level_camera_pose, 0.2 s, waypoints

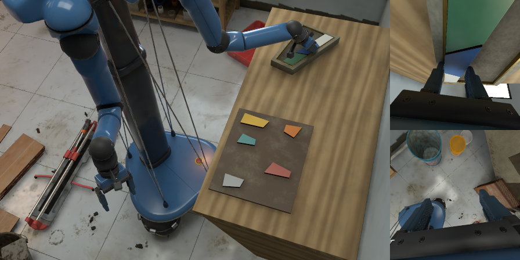R -369 1312 603, 5 95 -32, -77 -17 -62, 94. L 400 1455 1384, 47 81 35, -59 0 80, 43. Base. Camera 1511, -7 83 55, 100 8 0
R408828401505595468423483438094 L600864596547581535441500580043 B500500500

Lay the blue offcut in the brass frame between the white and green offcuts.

L600864596547581535441500580058
